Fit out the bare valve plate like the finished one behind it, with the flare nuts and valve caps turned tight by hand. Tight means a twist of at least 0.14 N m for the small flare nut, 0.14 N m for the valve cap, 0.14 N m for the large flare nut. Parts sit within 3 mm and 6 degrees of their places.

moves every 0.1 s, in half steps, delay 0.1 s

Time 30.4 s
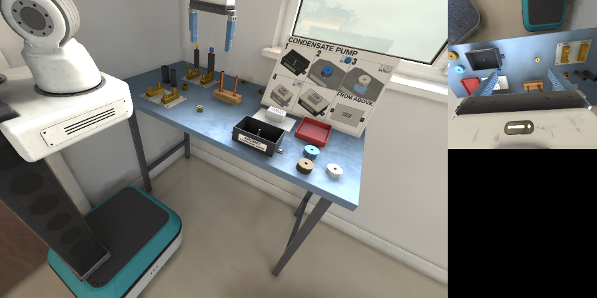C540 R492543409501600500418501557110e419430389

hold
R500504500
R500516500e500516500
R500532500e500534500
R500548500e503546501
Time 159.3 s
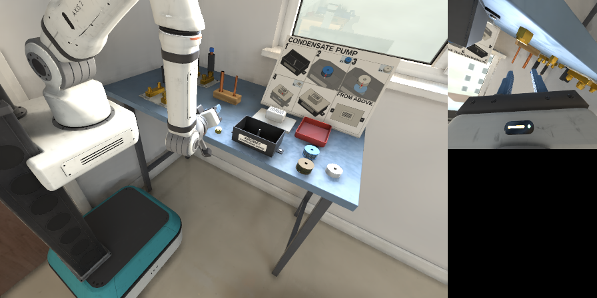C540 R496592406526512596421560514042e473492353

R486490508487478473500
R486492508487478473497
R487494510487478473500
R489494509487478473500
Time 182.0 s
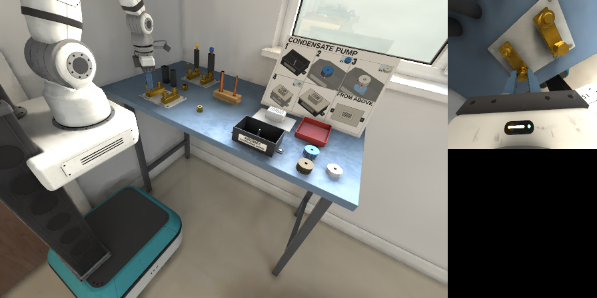C540 R429599453499600501542501409021e412459413

R500504500
hold
R500504500
hold
R500506500
hold
R500504500498500501500
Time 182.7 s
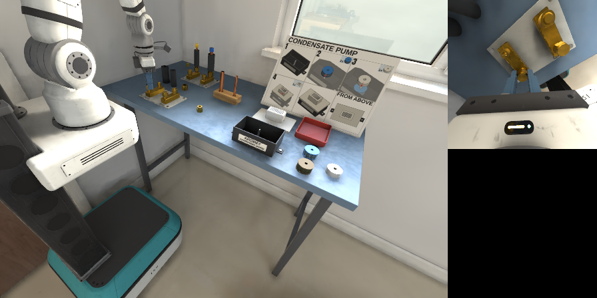C540 R429600453499600501542501409021e412459414

hold
R500502500
hold
R498502501
R500504500
R503504501
R502502499
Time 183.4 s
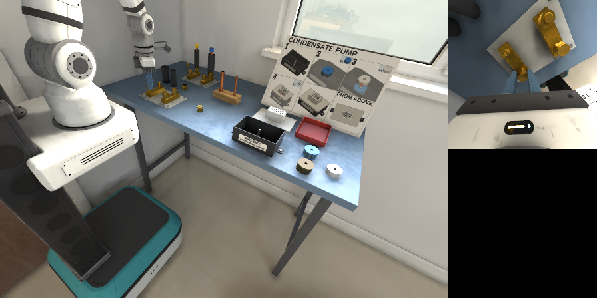C540 R429600453499600500542501409021e413459414

R501502497
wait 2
R498504497
hold
R496504497
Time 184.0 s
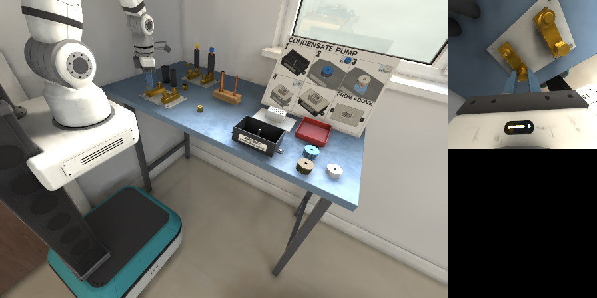C540 R429600453499600500542501409021e412459414

R497502499
R496502500
hold
R497504502
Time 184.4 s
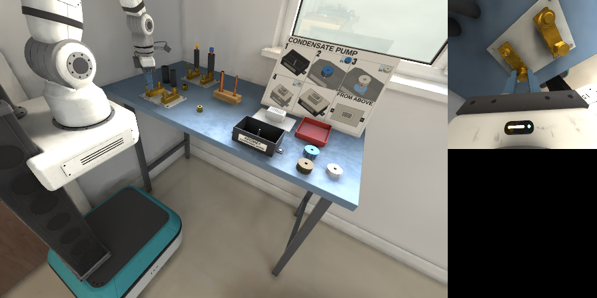C540 R429600453499600500542500409021e412459414

R498504501
R501504502
R503502501
R504502500
R503504498
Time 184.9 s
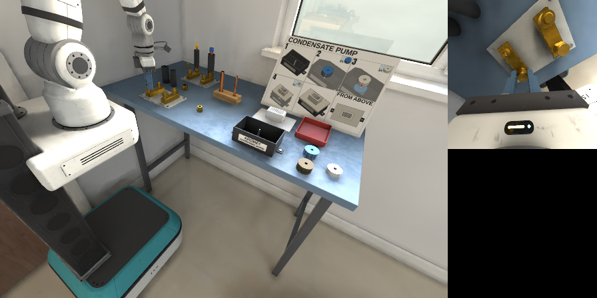C540 R429600453498600500542500409021e413459414

hold
R500500500
hold
hold
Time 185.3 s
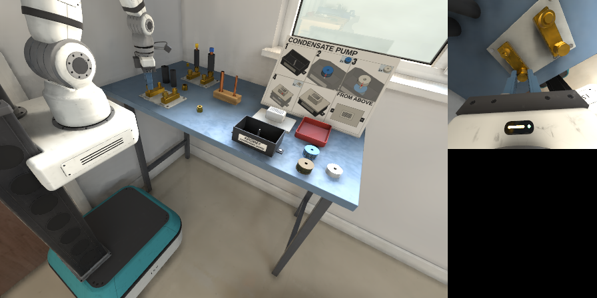C540 R429600453498600500542501409021e413459414

hold
hold
R502500499500506500500
R502500499500520500500
R502502499501532497500
